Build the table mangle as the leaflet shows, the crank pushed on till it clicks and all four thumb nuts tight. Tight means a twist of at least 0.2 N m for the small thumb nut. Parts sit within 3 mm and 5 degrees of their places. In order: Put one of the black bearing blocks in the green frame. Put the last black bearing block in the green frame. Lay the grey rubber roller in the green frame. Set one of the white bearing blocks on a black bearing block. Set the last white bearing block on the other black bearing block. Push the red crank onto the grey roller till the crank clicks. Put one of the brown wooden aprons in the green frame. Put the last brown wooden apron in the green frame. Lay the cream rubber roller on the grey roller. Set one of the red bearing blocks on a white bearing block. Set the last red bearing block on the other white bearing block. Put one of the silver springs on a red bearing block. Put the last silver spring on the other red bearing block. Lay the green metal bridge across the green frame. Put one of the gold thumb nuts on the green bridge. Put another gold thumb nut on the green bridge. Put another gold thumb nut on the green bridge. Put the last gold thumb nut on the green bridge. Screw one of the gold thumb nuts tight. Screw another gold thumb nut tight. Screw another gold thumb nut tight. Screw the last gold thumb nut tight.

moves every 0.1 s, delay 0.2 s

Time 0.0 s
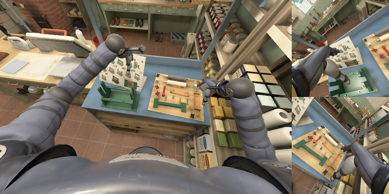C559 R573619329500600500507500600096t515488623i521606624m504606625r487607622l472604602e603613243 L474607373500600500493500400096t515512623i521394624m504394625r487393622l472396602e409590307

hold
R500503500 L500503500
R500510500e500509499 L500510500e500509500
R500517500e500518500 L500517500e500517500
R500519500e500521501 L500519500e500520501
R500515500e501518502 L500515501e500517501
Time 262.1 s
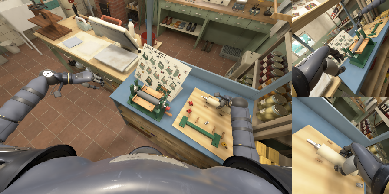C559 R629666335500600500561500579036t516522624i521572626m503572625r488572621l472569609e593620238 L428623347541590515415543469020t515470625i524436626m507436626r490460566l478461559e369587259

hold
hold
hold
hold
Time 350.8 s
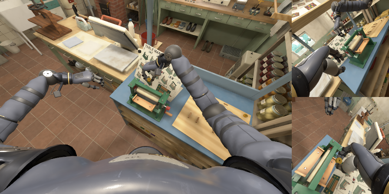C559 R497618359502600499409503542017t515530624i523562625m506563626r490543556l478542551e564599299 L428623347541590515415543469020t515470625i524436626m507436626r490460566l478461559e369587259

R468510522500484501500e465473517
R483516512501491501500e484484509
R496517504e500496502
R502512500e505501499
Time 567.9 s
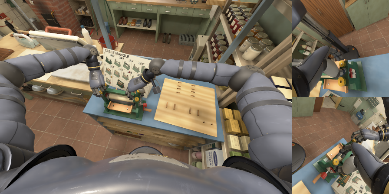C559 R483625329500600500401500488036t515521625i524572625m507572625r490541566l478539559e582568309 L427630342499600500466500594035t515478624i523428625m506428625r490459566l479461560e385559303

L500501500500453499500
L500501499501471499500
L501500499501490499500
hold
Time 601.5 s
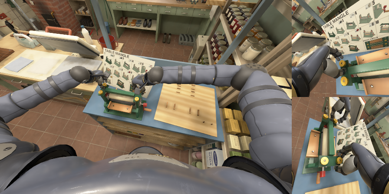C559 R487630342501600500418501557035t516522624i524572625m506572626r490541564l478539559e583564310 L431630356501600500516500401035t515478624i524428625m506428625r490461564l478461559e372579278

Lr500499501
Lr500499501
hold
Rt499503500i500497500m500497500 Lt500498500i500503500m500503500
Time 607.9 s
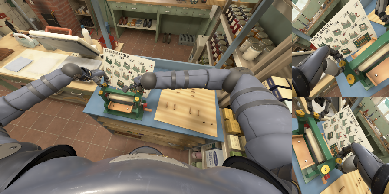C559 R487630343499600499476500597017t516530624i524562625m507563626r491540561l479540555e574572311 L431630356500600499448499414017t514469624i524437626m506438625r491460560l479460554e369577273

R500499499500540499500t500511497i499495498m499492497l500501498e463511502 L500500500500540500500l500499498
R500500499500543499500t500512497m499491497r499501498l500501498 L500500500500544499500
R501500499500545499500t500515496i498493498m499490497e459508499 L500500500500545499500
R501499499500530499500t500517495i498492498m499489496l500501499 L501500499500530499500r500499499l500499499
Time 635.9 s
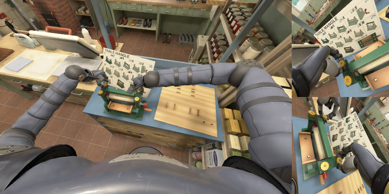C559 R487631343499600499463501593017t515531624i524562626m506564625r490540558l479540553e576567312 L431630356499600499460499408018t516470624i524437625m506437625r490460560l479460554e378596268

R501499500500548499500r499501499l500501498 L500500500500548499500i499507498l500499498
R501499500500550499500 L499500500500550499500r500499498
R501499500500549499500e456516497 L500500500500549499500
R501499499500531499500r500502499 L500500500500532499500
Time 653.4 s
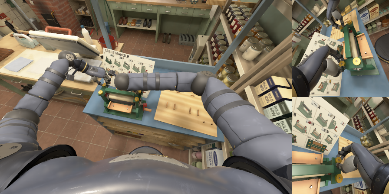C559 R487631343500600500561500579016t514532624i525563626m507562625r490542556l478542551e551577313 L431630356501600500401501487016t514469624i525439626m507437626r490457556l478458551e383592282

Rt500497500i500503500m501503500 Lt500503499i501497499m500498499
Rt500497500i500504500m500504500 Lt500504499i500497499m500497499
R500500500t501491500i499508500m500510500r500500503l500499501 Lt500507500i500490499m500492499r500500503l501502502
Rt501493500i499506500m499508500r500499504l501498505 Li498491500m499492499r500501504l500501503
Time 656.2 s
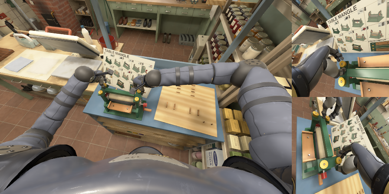C559 R487631343500600500439500580026t515526624i523566626m506568625r490540566l479539560e580563311 L430630356500600500521499402027t515476624i524435625m506433625r490460566l478461559e390608270

Rt500504500i500498499m500495500 Lt500497501i500501500m500505500
Rt500505499i500496499m500498499 L500500499t500497501m500505500
Rt501519494i498489496m499492496r500501498l500501498 Lt500496500m500501500
Rt503531487i497483494m499486493r500500497l501500497 Lt500495499i499505499m500503499
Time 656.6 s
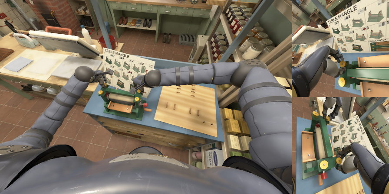C559 R487631343500600500439500580020t515528625i524563626m507564626r490540566l479539560e580563311 L431630356500600500521499402021t515473624i524437626m506438626r490460566l478461559e390608270

Rt504534484i497481492m499483492 Lt501481494i498512496m499509495r500500498l501500498
Rt504534484i497480492m499482492r500500497l501500497 Lt503470488i497518494m499516492r500500497
R500499500500502500500t503533485r500500497 L500500499500503500500t504466485i497520492m499518491l501500497
R500500500500516499500l500500498 L500501499500521500500t503473489i497516494m500514493r500500497
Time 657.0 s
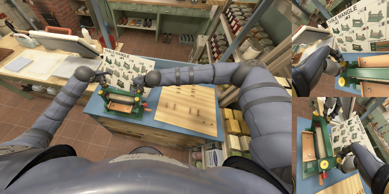C559 R487631343500600500439500580016t516532624i524561625m506563625r490540563l479539557e580563311 L431630356500600500521499402017t515470624i524438625m506439625r490460564l479461558e390608270

R500500500499533499500r500500497l500500498 L500501500500542500500t502478491i497514495m500512494r500500497l501500498
R500500500500541500500t503527489i497484494m501487494l500500498e473515504 L500501499500551499500t502476491m499513494l501500498
R500500500500541500500t504528488r500501497l500501498 L501501499500552499500t503471488i496517494m499516493r500500497l500500498
R500500500500540499500t505532486i496482493m501484493l500501498 L500501499500551499500t503468486i496519492m499517491l500500498
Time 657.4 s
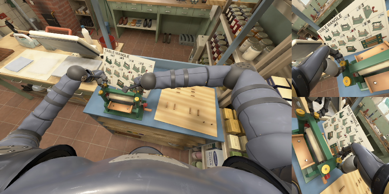C559 R487631343500600500477500597015t514531624i525561625m505562625r490540560l479539554e573568313 L431630356500600499469499405016t516469624i525438625m506439625r490460561l479461555e381599268

R500500500500539499500t506533485i495482493m500483492r500501498e464512502 L500501499500550499500r500499497l500500498
R500500500500540500500l500501499 L500501499500550500500l500499498
R500500500500541500500t506526490i496486495m499486494r499501498l500501499 L499501500500552500500r500499498l500499498
R500500500500530499500t506525490m499487494 L500501500500540499500
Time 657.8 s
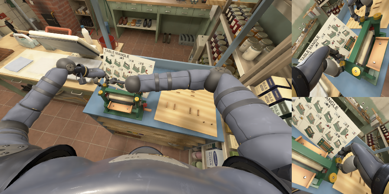C559 R487631343500600500530500596015t513531624i525560625m507563625r491541558l479540552e562573313 L431630356500600500417500445015t515469623i524438625m505439625r490460558l479460553e377593272

R500500499500513499500r499501499l500501499 L500500500500519499500
Rr500502499 Lt503469486m501516492r499499499l500499499
Rt506524491
Rm500488495 Lt502473489i497518493m501515493
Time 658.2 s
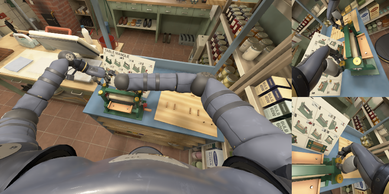C559 R487631343500600500561500579015t514531624i525561626m506563625r490542556l478542551e551578312 L431630356501600500401501488015t515469623i524438625m505439625r490459557l479459552e382592282

Lt502471488i496519493m499516492r500498499
Lt503469486i496520492m499517491
hold
R499500499t505525490i496484494m499487494
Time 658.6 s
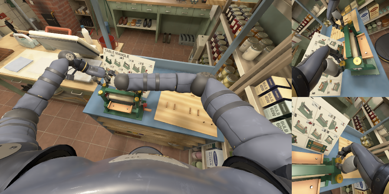C559 R487631343500600500561500579016t515531624i525561626m506563625r490543556l478542551e551578312 L431630356500600500401500488015t514468623i524438625m505439625r490457556l478458551e382592282

Rt505524491i496485494m500488494 Lt504473489i496517493m500516492
Lt504470486i495519492m499518491
Rm500488495
Rt504518494i498488496m500491496 Lt503478492i496514495m499513494
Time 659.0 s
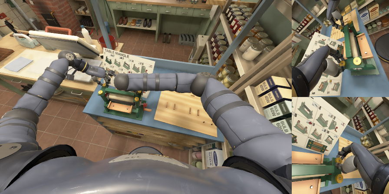C559 R486631343500600500561500579016t515531624i524561626m506563625r490543556l478542551e551578312 L430630356500600500401500488015t514469623i526438625m506439625r490457556l478458551e382592282

Rt501505499i499496499m500497499 Lt501493499i500504499m501503499
Rt500499500i500501500m500501500 Lt500501500i501499500m502499500
Rt500498500i499502500m500502500 Lt500502500i501498500m501497500
Rt500497500i499503500m500503500 L499501499t500503500i500497500m501496500
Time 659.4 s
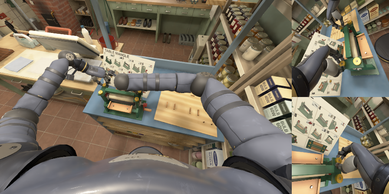C559 R486631343500600500561500579018t515530624i525563626m506564625r490543556l478542551e550578312 L430630356500600500401500488017t514470624i526438626m505438625r490457556l478458551e382592282

Rt500496500i500504500m500504500 Lt500504500i500496500m500495500
Rt500492500i500509499m500508500r500499502l500499501 Lt501508501i500491500m501490500r500501502l501502503
Rt500494500i500509499m500508500r500498506l501498505 Lt501506501i499493500m500490500r500502506l501502505
Ri499505499m500504500r500498505l500498504 Li498496500m500495500r500502504l500501504
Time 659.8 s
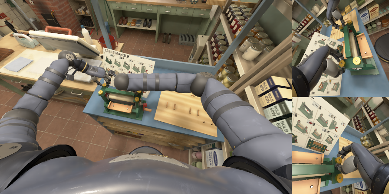C559 R486631342500600500561500579028t515526624i524568626m506569625r490543556l478542551e551578312 L430630356500600500401500488028t514475624i526432626m506432625r490457556l478459551e383592282

Ri499500500m501500500r500498507l501498506 Lt500501500m499500500r500502506l500501502
Ri500498500 L500499500500499500500m500502500r500501505l500500502
R500498500500495500500r500500504l501500504e504494502 L500499500500495500500r500501505
R500498500500488500500m500499500r500500502l500500502e511491503 L500499500500487500500r500500502
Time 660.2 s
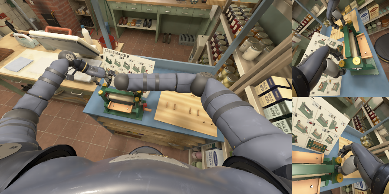C559 R486631342500600500561500579036t515522624i523572625m507573625r490540564l479539557e551578312 L430630356500600500401500487036t515478624i524428626m506427625r490460563l478461556e382592282

R501498500500476500500 L500499499499470501500r500500501l500500502
R501499500500465500500r500500501 L500499499500455501500
R501499499500462501500 L502499499501451500500e490506472
R501500499500462501500e534485500 L502499499501451500500l501500501e503518478
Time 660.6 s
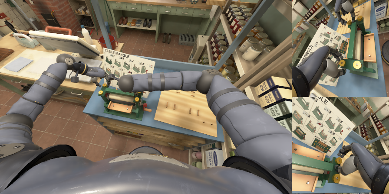C559 R486630343501600500530500595035t515522624i524572625m507572625r490540566l478539559e559574313 L430631356499600499415499447035t515478624i524428626m506428625r490460566l478461558e378592274

R501500500500461500500 L502500500500450500500l501500501
R501500501499460500500 L501500501500449500500e518525494
R501501501499460501500 L500501501500449501500
R501501500500463501500e524486496 L500501500500452501500
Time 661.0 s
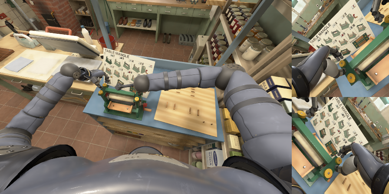C559 R486631343501600500471501596035t515522624i524572625m507572625r490540566l478539559e573567313 L431630356501600499475499403035t515478624i524428626m506428625r490460566l479461559e381600267

R500500500500478501500 L501500500500470501500
R500499501500493501500 L501500500500490501500
hold
hold
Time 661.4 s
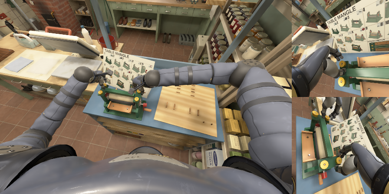C559 R486631343500600500440500580035t515522624i524572625m507572625r490540566l478539559e579564312 L430630356501600500521500402035t515478624i524428626m506428625r490460566l479461559e389608270

hold
hold
L502500500
R502501500
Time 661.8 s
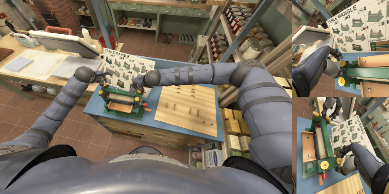C559 R487631343500600500440500580035t515522624i524572625m507572625r490540566l478539559e580564312 L431631356500600500521500402035t515478624i524428626m506428625r490460566l479461559e390608270

hold
R500500500
hold
hold
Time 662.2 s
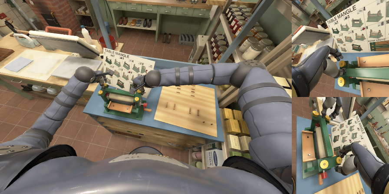C559 R487631343500600500440500580035t515522624i524572625m507572625r490540566l478539559e580564311 L431631356500600500521500402035t515478624i524428626m506428625r490460566l479461559e390608270

Rt500504500i500496500m500495500 L501500500t500495500i500506500m500505500
hold
Rt500504500i500496500m500495500 Li500506500m500505500
Rt500504500i500496500m500495500 Lt500496500i500506500m500505500
Ri500496500m500495500 Lt500496500i500506500m500505500
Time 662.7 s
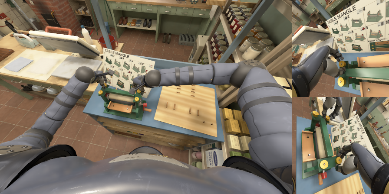C559 R487631343500600500440500580027t515525624i524568625m506567625r490540566l478539559e580564311 L431631356500600500521500402026t515474624i524434626m506433625r490460566l479461559e390608270

Rt500503500i500496500m500495500 Lt500496500i500506500m500505500
Rt500503500i500496500m500499500 Lt500501500i500501500m500503500
Rt500504500i499500500 L500500499t501487496i498508497m500506497r500500499l500500499
R500500499t500505498i499497499m500496498 Lt503473490i497514494m499511494r500500497l500500497
Rt502518494i498491497m499489495r500500497l501501498 Lt504469488i497516494m499514493
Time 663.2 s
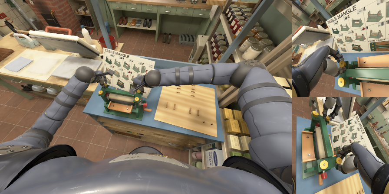C559 R487631343500600500440500580020t515529624i524564625m507564626r490540566l478539559e580564311 L431631356500600500521500402019t515472624i524438626m506437626r490460566l479461559e390608270

Rt503524491i498487496m499486494 Lr500500497
Rr500500497l501501497 Li497516494m500514494r500500497l501499498
R500499499500509500500t503524491i498487496m499487495r500500497 L500500500500512500500l501499498
R500499499500527500500t503525491r500500497l500500498 L500500500500534500500r500500497l501499498
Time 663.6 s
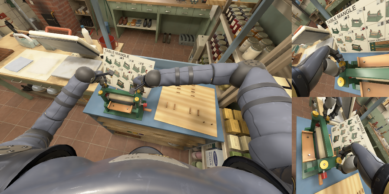C559 R487631343500600500440500580017t515531623i523563625m506562625r490540563l479540557e580564311 L431631356500600500521500402016t515469624i524439625m506438625r490460562l479460556e390608270

R499500500500538500500t503526490i498486495m500486494r500500497l500500498e475514504 L500500499500548499500t502476491i498514495m500511495r500500497l500500498
R499500500500541500500t503529488i498483494m500485493r500500497l500500498 L499500499500551499500t502474490m500512495l500500498
R499499500500541499500t504532485i498483493m500484492l500501498 L500500499500551499500t503470487i497517493m500514493r500499497l500500498
R499499500500540499500i498483494r500501497l500501498e463512503 L500500500500550499500t503466485i497519493m500516493l500499498
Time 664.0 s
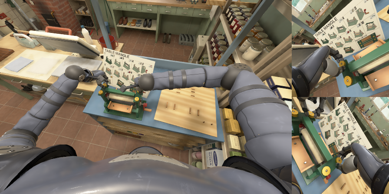C559 R487631343500600500485500599016t514531624i523563625m506562625r490540560l479540554e571570313 L431631356500600499458499409016t516469624i524439625m506438625r490460559l479460553e379597268

R500500500500540500500l500501498 L500500500500550499500m500516492
R500499500500541500500t506532486i497484494m499483492l500501498 L500500500500552499500r499499499
R499499500500537499500r499501499 L500500500500547499500t503468485i495517493l500499499
R500499500500521499500 L501500499500527499500t501475490i495513495m499512494r499499499
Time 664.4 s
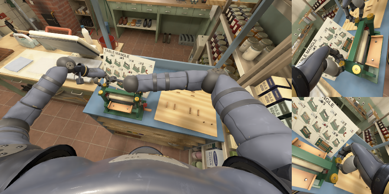C559 R487631343499600500545501589016t513531623i524562625m506562625r490541557l478541552e556576313 L431631356500600500407500464015t516469624i526440625m506438625r490459557l479459551e380592278

R500499499e495499500 L501499499500509500500i496515494m499512494r500498499
Rr500501499e499497501 Lt498471488i497518493m500513494
Lt499468486i497520492m500515493
Rt504522492i498489496m500489495 Lt498478492i497513496m500510496
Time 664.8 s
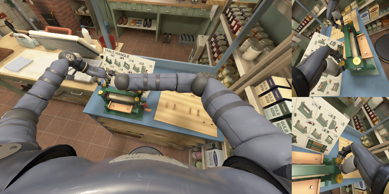C559 R487631343500600500561500579016t513531623i524563625m506561625r490542557l478542551e551578312 L431631356501600500401501488015t518469624i525438626m505438625r490457556l478458550e383592282

Rt501505499i500497499m500497499r500499500 Lt499495498i498503499m500502499r500501500
Rt500499500i500501500m500501500 Lt500501500i499498500m500499500
Rt500498500i500502500m500502500 L501500499t500502500i500497500m500497500
Rt500497500i500503500m500503500 Lt500503500i500496500m500496500
Rt500495500i500505500m500506500r500500501l500500501 Lt500504500i500493500m500494500r500500501l500500501
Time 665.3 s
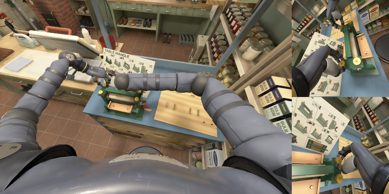C559 R487631343500600500561500579020t513529624i524565625m506563626r490541556l478542551e551577312 L431631356501600500401501487019t519471624i525437626m505437625r490458556l478458550e382592282

Rt501492500i500508500m500509499r500499502l500498504 Lt498508500i499492500m501491500r500502503l501502503
Rt501494500i500505500m500507499r500499506l500499503 Lt497506500m501494500r500501506l501502505
Rm500503500r500499504l501498505 Lr500501504l501503504
Rr500500503l501499504 Lt498501500l500501505
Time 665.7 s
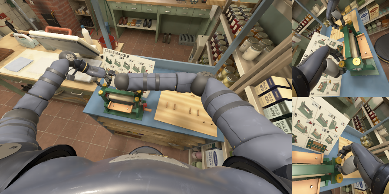C559 R487631343500600500561500579035t514522624i524572625m506572625r490540559l478540554e551578312 L431631356501600500401501488034t517478624i524428626m505429625r490459559l479460553e382592283

R500500500500499500500r500500502l501499504 L500499500500498500500r500499504
R500499500500495500500t501500501r500500502 L500499500500494500500
R500498500500487500500r500500502l500500502 L500499500500485500500l500500502
R501499500500474500500r500500502 L500499499500469501500r500500502
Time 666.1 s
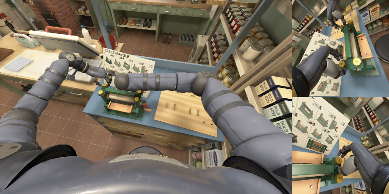C559 R487631343500600500558500581036t514521624i524572625m506572625r490540563l479539558e552577312 L431631356501600499401500483036t515479624i524428626m506428625r490459564l478461558e382592282

R501499500500464501500r500500502e532486503 L500499499500455501500r500501501
R501499499500462501500r500500502 L501499499500451500500e493509472
R501499499500462500500 L501499499501451500500r500501501e504519478
R501500500500461500500 L501500500500450500500
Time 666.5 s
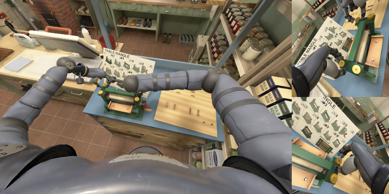C559 R487630343500600500514500599035t515521625i524572625m506572625r490540565l478539560e564572313 L431631356500600499428499431036t515479624i524428626m506428625r490459565l478461559e377593271

R501501500499460501500e533486496 L501500501500449500500
R501501500499460501500 L501501501500449501500
R501501500500464501500 L501501500500453501500
R501501500500479501500 L501500500500472501500
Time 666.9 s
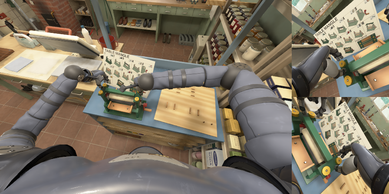C559 R487631343501600500455501589035t515521625i524572625m506572625r490540566l478539560e577566312 L431631356501600499496499400036t515479624i524428626m506428625r490460566l478461559e384603268

L500500500500491501500
hold
hold
hold
